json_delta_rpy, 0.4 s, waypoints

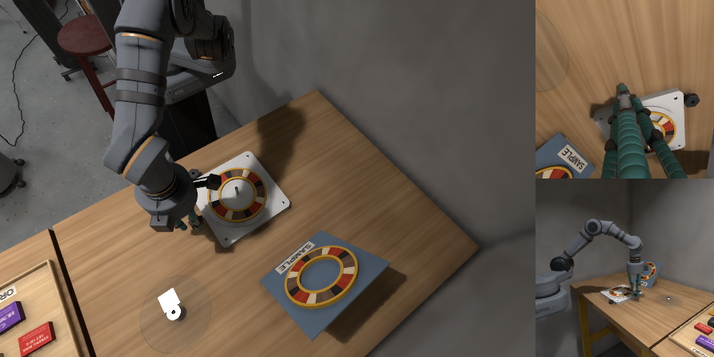R 517 -183 51, 4 1 -100, -91 -42 -4, 26. Base. Camera 785 -159 681, -37 28 -89, 57 82 2

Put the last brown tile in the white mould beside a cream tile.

{"arm": {"position": {"x": -14.0, "y": 31.6, "z": 4.1}, "rotation": {"roll": -1.2, "pitch": -2.3, "yaw": 26.4}, "grip": 0.17}, "base": {"forward": 0.0, "left": -0.2, "turn_left": 0.0}}
